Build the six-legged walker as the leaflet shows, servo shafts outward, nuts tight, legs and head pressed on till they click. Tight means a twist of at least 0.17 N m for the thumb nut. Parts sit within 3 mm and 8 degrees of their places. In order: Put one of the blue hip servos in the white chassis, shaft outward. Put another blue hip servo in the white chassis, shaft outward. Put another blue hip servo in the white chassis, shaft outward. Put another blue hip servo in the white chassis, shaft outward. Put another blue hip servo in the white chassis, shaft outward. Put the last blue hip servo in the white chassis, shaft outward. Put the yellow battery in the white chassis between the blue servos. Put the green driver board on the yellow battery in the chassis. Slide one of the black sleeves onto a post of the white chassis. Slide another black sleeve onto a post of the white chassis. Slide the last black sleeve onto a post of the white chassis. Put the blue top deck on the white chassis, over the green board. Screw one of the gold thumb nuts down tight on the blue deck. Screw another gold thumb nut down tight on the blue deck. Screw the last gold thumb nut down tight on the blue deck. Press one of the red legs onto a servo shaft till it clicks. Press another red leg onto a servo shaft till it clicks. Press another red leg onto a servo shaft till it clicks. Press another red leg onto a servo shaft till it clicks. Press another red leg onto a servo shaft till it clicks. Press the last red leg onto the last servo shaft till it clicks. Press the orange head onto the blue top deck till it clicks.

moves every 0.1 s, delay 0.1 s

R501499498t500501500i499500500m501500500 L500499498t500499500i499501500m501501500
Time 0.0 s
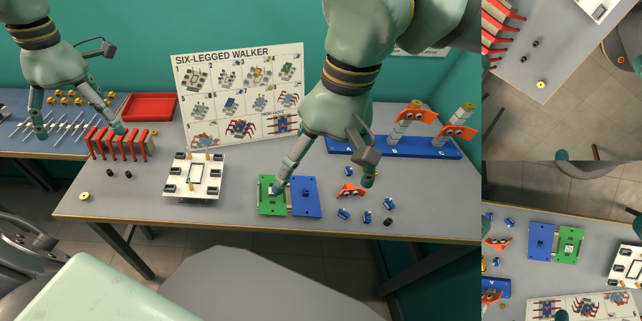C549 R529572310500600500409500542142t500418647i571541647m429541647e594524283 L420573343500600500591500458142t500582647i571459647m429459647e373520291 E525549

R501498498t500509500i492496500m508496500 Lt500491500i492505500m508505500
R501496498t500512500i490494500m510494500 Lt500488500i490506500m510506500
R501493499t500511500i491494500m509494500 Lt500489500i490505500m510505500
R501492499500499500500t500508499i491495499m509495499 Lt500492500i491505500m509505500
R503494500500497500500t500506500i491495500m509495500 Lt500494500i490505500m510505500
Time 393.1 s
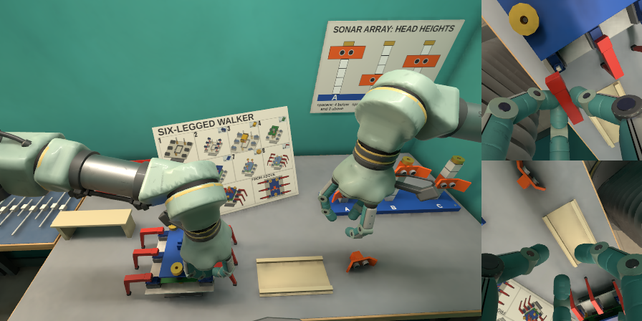C539 R549592319500600500416500446031t500477647i520511647m480512647e616544301 L486619308504600506497494600007t500517647i509494644m496494645e414546302 E487538

L501515500501499499500
L499506499
hold
hold
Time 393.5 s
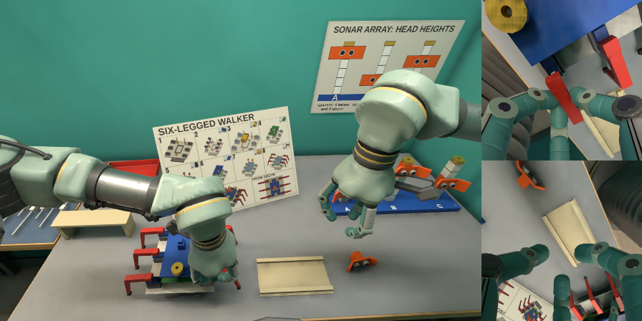C539 R550592319500600500416500446031t500477647i520511647m480512647e617544301 L486623308505600506496494600007t500517647i509494644m496494645e415549303 E487538

Lt500484492i494506496m507514493
hold
hold
hold
L498499498
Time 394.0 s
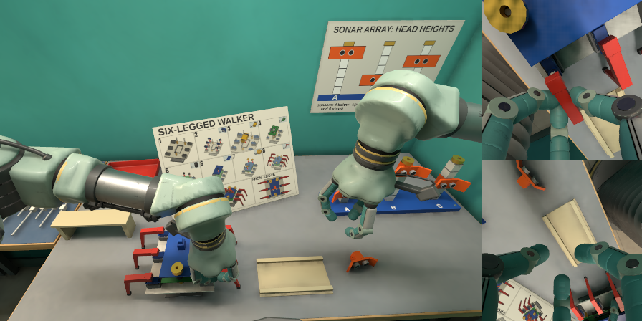C539 R550592319500600500416500446031t500477647i520511647m480512647e617544301 L486623308505600506496494600007t500517647i509494644m496495645e415549303 E487538

hold
hold
Li495506497m506514493
hold
hold
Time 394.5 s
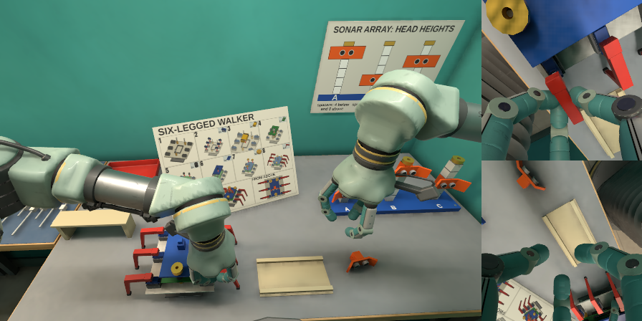C539 R550592319500600500416500446031t500477647i520511647m480512647e617544301 L486623308505600507496494600007t500517647i509494644m496495645e415549303 E487538

L499500499501499500500
L500502499503497501500
L501504499504495501500
L501505498504496501500
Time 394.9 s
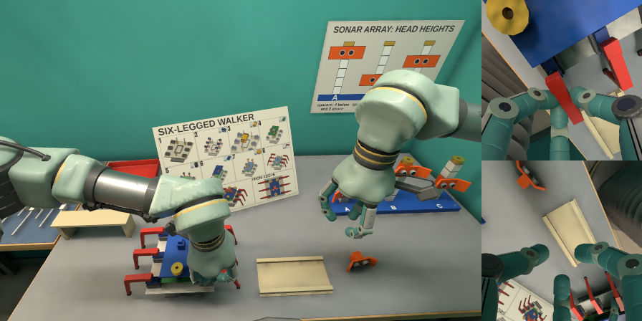C539 R550592319500600500416500446031t500477647i520511647m480512647e617544301 L486623308504600508494492600007t500517647i509494645m496495645e416550303 E487538

L500506498
L500507498
L499506499
hold
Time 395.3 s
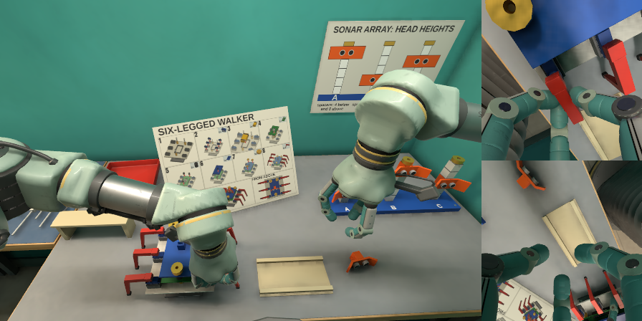C539 R550592319500600500416500446031t500477647i520511647m480512647e616544301 L486626308503599511492489599007t500517647i509494645m496495645e416551303 E487538

L499501499t500483491i496506497
hold
hold
Lt500489495i498504498m505507496
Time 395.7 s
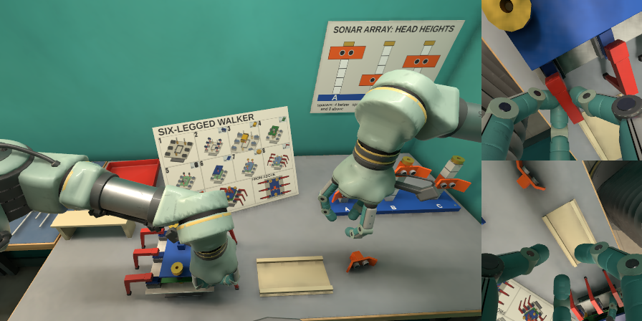C539 R549592319500600500416500446031t500477647i520511647m480512647e616544301 L486626308503599511492489599007t500517647i509495644m496495645e416551303 E487538

Lt500497499i499501500m501502499
Lt500501500i501500500m499500500
Lt500502500i502499500m498499500
Lt500503500i503498500m497499500
Lt500504499i505497500m493497500
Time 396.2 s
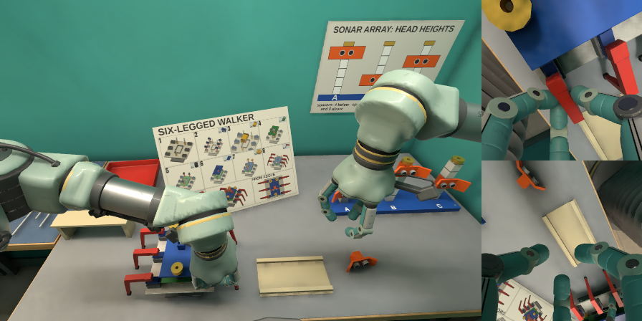C539 R549592319500600500416500446031t500477647i520511647m480512647e616544301 L486627308503599511492489599011t500520647i510493645m495493645e416552303 E487538

Lt500504499i506497501m488495501
Lt500501500i506498502m490497502
L500497499t500499500
L500491499t500498500i502499501m497500501
